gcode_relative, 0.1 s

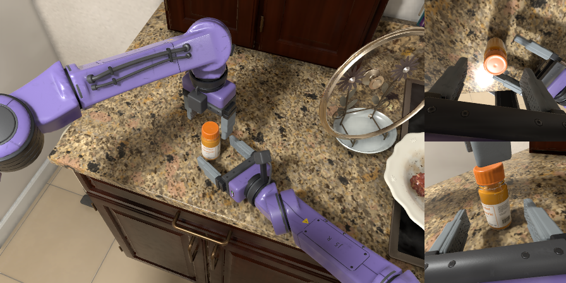R 611 14 45, 52 84 -17, 85 -52 0, 82. L 628 40 128, 0 0 -100, -28 -96 0, 80. Camera 176 -140 748, 54 21 -82, 35 -94 -1

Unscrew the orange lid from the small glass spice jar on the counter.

T1 G91 G1 X3.2 Y4.1 Z0.6 A0.0 B0.0 C0.0 S70.7
T2 G91 G1 X0.3 Y-0.1 Z-3.9 A0.0 B0.0 C0.0 S65.8
